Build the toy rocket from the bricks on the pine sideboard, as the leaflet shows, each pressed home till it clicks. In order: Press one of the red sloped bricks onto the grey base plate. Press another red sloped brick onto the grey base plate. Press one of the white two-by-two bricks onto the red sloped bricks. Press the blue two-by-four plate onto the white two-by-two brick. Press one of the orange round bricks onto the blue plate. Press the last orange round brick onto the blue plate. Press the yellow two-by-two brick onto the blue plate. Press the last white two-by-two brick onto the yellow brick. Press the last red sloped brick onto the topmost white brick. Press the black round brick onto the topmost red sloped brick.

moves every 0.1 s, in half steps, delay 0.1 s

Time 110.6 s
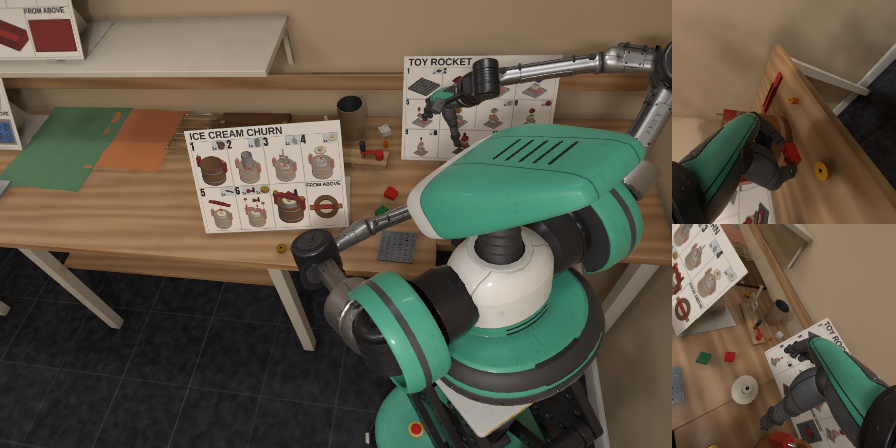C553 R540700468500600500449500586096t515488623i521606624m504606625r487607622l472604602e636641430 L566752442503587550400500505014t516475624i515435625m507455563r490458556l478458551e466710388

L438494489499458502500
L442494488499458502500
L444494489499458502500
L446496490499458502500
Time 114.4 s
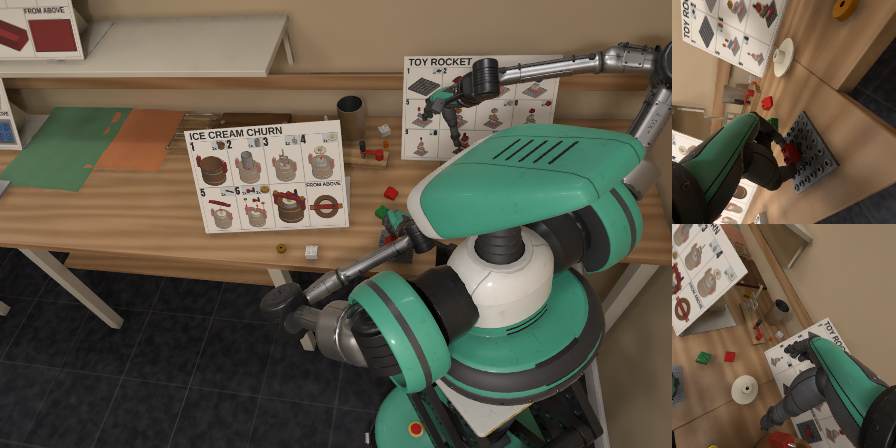C553 R540700468500600500449500586096t515488623i521606624m504606625r487607622l472604602e636640430 L507761431452588508480499402014t515475624i515435625m507455563r490457556l478458551e449723363

L507502498
L506502502
L502502507
L499502504
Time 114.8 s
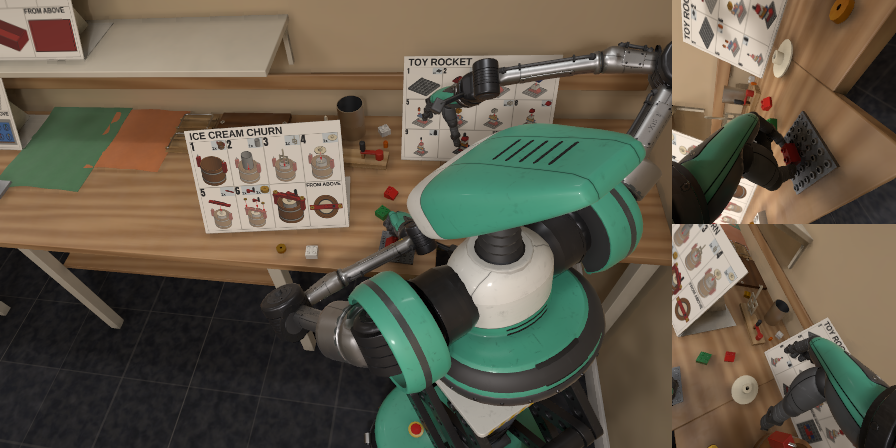C553 R540700468500600500449500586096t515488623i521606624m504606625r487607622l472604602e636640430 L507761431452588508480499402014t514475624i515435625m507455563r490457556l478458551e450723363

L496504500
L494510498
L494518498
L496520499
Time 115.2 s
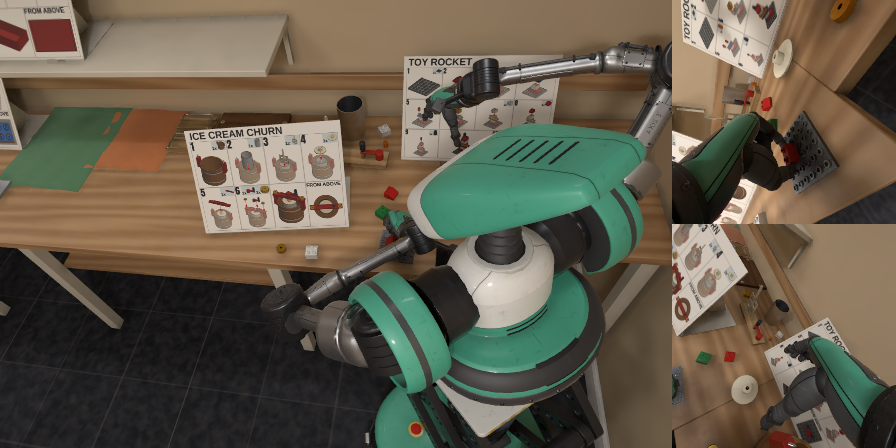C553 R540700468500600500449500586096t515488623i521606624m504606625r487607622l472604602e636640430 L507761431453588509480499402014t514474624i515435625m507455563r490457556l478458551e449723363

L496520500
L493518502
L491516501
L492510499
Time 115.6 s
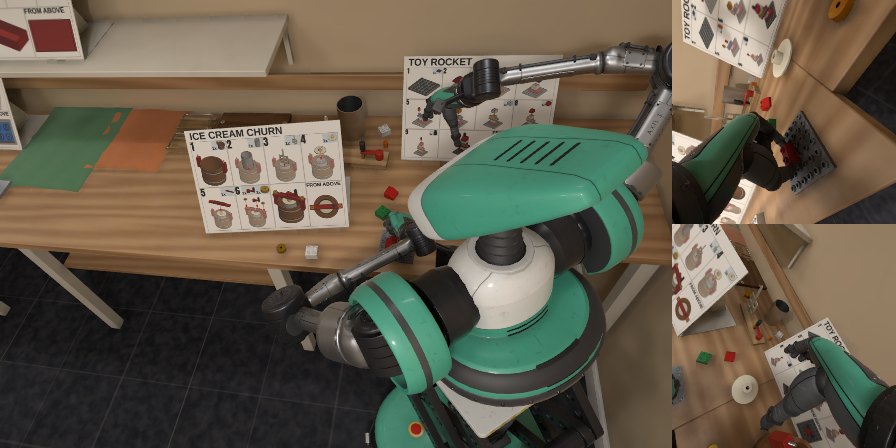C553 R540700468500600500449500586096t515488623i521606624m504606625r487607622l472604602e636640430 L507762431453588509480500402015t514475624i515435625m507455563r490457556l478458551e450724363

L496504499
hold
hold
hold
